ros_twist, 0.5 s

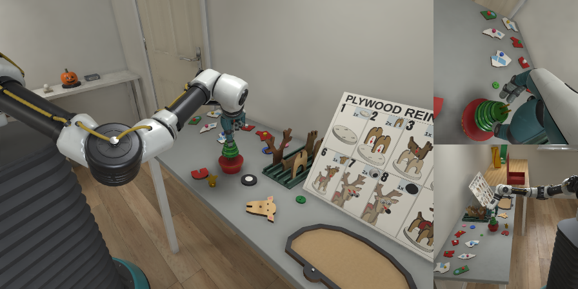R 484 -481 899, 3 0 -100, 85 52 3, 39, tips 15 20 124, 24 74 126, 7 75 126, -10 40 65, -21 39 59. Base. Camera -139 -858 1297, 72 49 -50, 53 -85 -8

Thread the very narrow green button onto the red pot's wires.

twist: {linear: {x: -0.002, y: -0.008, z: 0.095}, angular: {x: 0.01, y: 0.02, z: -0.17}}
gripper: {position: 0.039}
thumb: {thumb_x: 0.000, thumb_y: 0.000, thumb_z: 0.000}
index: {index_x: 0.000, index_y: 0.000, index_z: 0.000}
middle: {middle_x: 0.000, middle_y: 0.000, middle_z: 0.000}
ring: {ring_x: 0.000, ring_y: 0.000, ring_z: 0.000}
little: {little_x: 0.000, little_y: 0.000, little_z: 0.000}
cmd_vel: {linear: {x: 0.000, y: 0.000}, angular: {z: 0.000}}
